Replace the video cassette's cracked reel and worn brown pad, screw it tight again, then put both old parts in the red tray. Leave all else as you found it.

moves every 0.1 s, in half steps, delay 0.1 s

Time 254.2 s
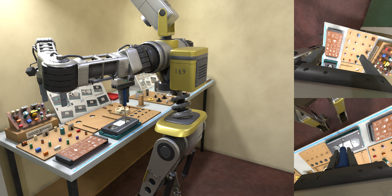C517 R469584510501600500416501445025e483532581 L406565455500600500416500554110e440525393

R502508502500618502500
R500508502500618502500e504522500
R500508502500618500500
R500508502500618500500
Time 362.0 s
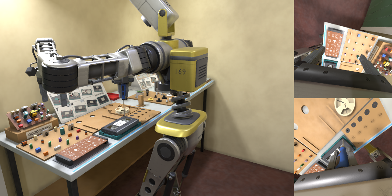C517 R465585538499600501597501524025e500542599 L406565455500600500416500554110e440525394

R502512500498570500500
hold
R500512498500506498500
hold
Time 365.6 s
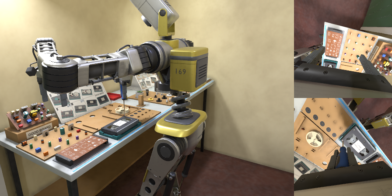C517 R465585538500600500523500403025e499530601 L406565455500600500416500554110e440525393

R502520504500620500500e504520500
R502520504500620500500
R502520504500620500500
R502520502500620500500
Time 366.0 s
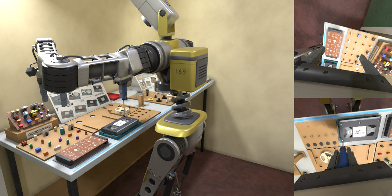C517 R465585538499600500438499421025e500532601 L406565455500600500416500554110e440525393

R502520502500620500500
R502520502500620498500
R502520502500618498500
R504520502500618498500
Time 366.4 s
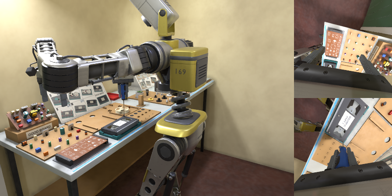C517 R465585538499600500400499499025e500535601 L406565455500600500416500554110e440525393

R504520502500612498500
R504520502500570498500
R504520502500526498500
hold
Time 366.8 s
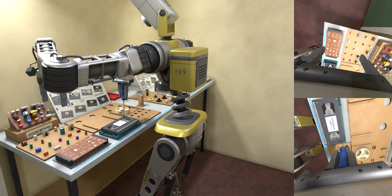C517 R465585538498600500413498549025e500537601 L406565455500600500416500554110e440525394

hold
R502520500500552496500
R502520500498602498500
R504520500498618498500
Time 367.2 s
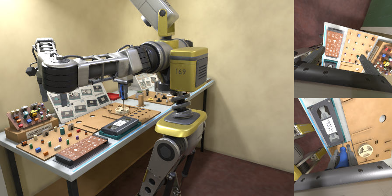C517 R465585538498600501437498578025e500538600 L406565455500600500416500554110e440525394

R504520500498618498500
R502520498498618498500
R502520498498620498500
R502520500496620500500e506512501
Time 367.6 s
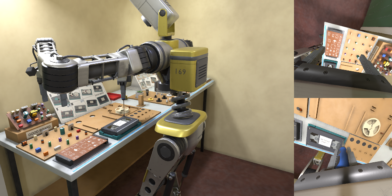C517 R465585538499600502521499598025e500542599 L406565455500600500416500554110e440525394

R502520500496620500500e505498505
R502520500496620500500e506506503
R498500502500480500500e500500500
hold
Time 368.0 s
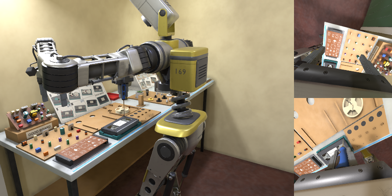C517 R465585538499600501566500575025e500540600 L406565455500600500416500554110e440525393

hold
hold
hold
R500510498
R500518498500508500500
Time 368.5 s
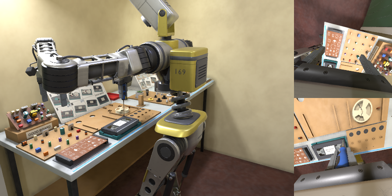C517 R464585538499600501554500584025e500540600 L406565455500600500416500554110e440525394

R500518498500546500500
R500518500498588500500e504510500
R500518500496606502500e504504500
R500520500498604502500e506510503
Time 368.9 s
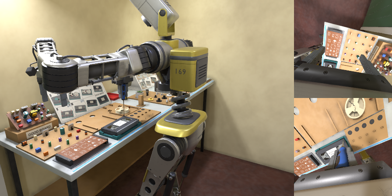C517 R464585538499600502585500553025e500540599 L406565455500600500416500554110e440525393

R500520500498566500500e504512500
hold
hold
hold
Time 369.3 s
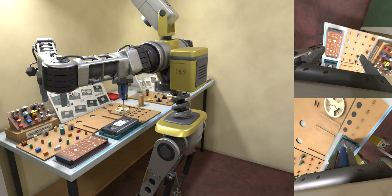C517 R464585538499600502599501517025e500540599 L406565455500600500416500554110e440525393

R500514500500486500500
R500508500500474500500
R500500500498480500500
R502494500
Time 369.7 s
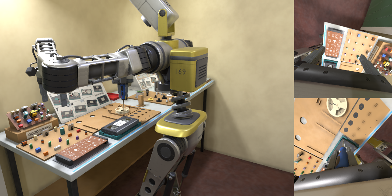C517 R464585538499600502596501528025e500540600 L406565455500600500416500554110e440525393

R502494500500498500500
R500496500
hold
hold
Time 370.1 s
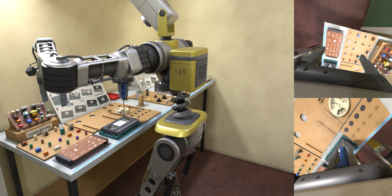C517 R465584538499600501595501530025e500540600 L406565455500600500416500554110e440525394

R500500500500454500500
R500500500500408498500
R500500500502392498500
R500500500502390500500
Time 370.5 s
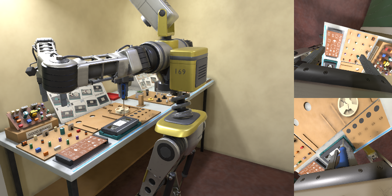C517 R464584538499600501573500568025e500538600 L406565455500600500416500555110e440525394

R502500500500392500500
R502500500500392498500
R500500500502390498500
R500500500502390500500
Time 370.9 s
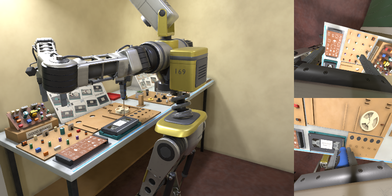C517 R465584538499600501498499600025e500535600 L406565455500600500416500554110e440525394

R500500500500392498500
R502500500500392498500
R502500500500390498500
R502500500502390500500
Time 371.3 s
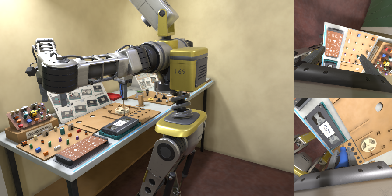C517 R465584538499600501424499565025e500534601 L406565455500600500416500554110e440525394

R500500500502392500500
R500500500502392498500
R500500500500390498500
R500500500500390498500
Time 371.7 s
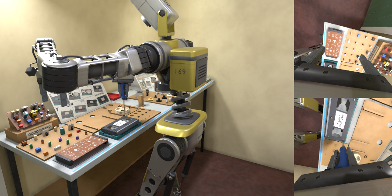C517 R465584538499600501401499487025e500532601 L406565455500600500416500554110e440525394

R500500500502392498500
R498500498502392498500
R500500498500390498500
R500500500500390498500
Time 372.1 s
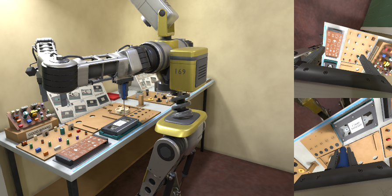C517 R465584538499600501443501418025e499530601 L406565455500600500416500554110e440525394

R500500500502392500500
R498500500502392500500
R500500498502390498500
R500500498500398498500
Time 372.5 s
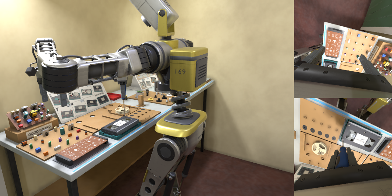C517 R465584538499600501523502403025e499529601 L406565455500600500416500554110e440525394

R500510500500438498500
R500520500500478500500
R500518500
R500518500500500500500
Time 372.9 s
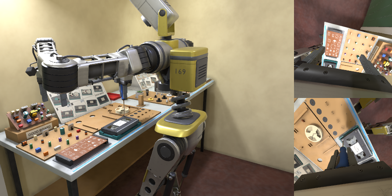C517 R465585537499600501559502419025e499529601 L406565455500600500416500555110e440525394

hold
hold
R500518502498552502500e504504502
R500518502498602502500e504510502
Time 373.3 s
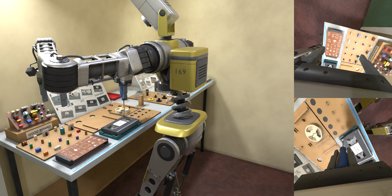C517 R465585537499600502555502416025e499528601 L406565455500600500416500555110e440525393

R500518504498618502500
R498500502500496500500
hold
hold
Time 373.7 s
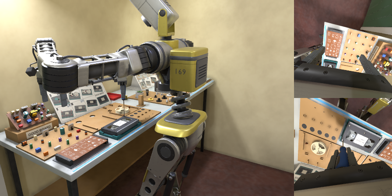C517 R464585538499600501527501404025e499529601 L406565455500600500416500554110e440525393

hold
hold
R500510498
R500518500500508500500
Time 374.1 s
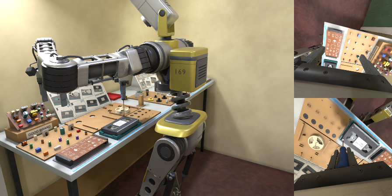C517 R464585538499600501527502404025e499529601 L406565455500600500416500554110e440525394

R500518500498546500500
R500520502498588500500
R502520502498608502500
R502520502498604502500
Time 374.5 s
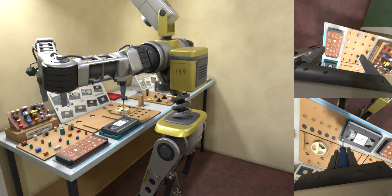C517 R464585538499600502484502401025e499530600 L406565455500600500416500555110e440525393

R502520502498564500500
R502520502498524498500
hold
hold
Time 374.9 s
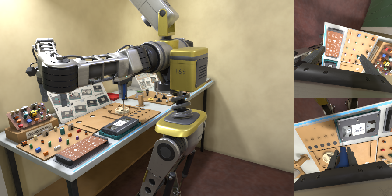C517 R464585538498600501447500415025e499531601 L406565455500600500416500554110e440525393

R502514500500486498500
R502508500500472498500
R502500500500478498500
R502494500
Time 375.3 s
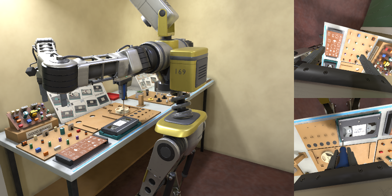C517 R464585538499600501458501409025e499531601 L406565455500600500416500554110e440525393

hold
R500496500
hold
hold
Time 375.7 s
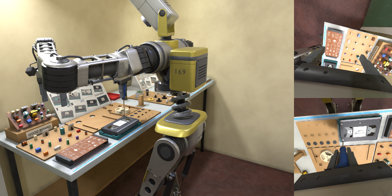C517 R465584538499600501459501409025e499530601 L406565455500600500416500554110e440525394

R504490497500470500500
R511482493500440500500
R522484485500430500500
R535492476500430498500
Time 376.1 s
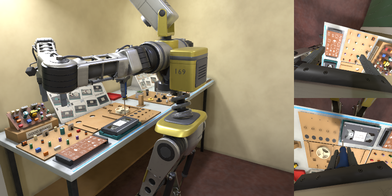C517 R467581536499600501495501400025e499528601 L406565455500600500416500555110e440525394

R546496469502430498500
R552498466502430498500
R548502468500430498500
R537506474500430498500
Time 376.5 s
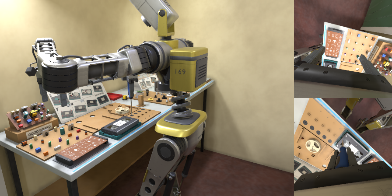C517 R478581529499600502547502412025e496528598 L406565455500600500416500554110e440525394

R522512485500432500500
R509516493500436500500
R504516498500460498500
R500514500
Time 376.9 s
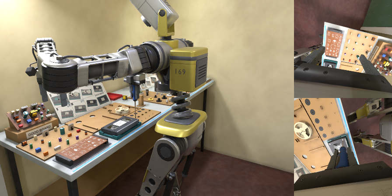C517 R481584527499600501580502440025e495529597 L406565455500600500416500554110e440525394

R500510500
R500510500500508502500
R500510502498550502500
R498510502498596502500
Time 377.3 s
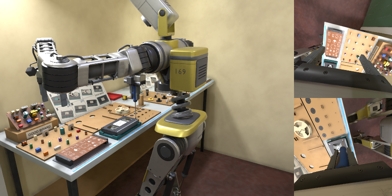C517 R481584527499600501570502429025e495530597 L406565455500600500416500554110e440525393

R500510502498614502500
R500510502498618502500
R500510504498620500500
R500510504498620500500
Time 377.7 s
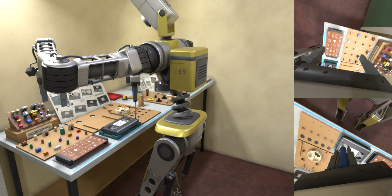C517 R481584527498600501491501400025e496533597 L406565455500600500416500554110e440525393

R502510504500620500500
R502510502500620500500
R502510502498620500500
R504510502498620500500e504514500
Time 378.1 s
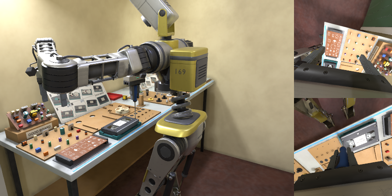C517 R481584527498600501416499446025e496536597 L406565455500600500416500554110e440525393

R504510502498620500500
R502510500498618498500
R502510500498618498500
R504510500496620500500
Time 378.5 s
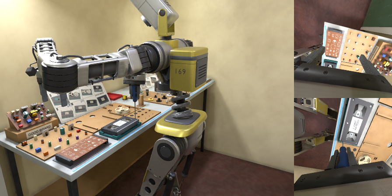C517 R481584527498600502405497531025e496538596 L406565455500600500416500555110e440525393

R504510500496620500500e502496500
R502510498496620500500e500490502
R502510498496620500500
R502510498496618500500
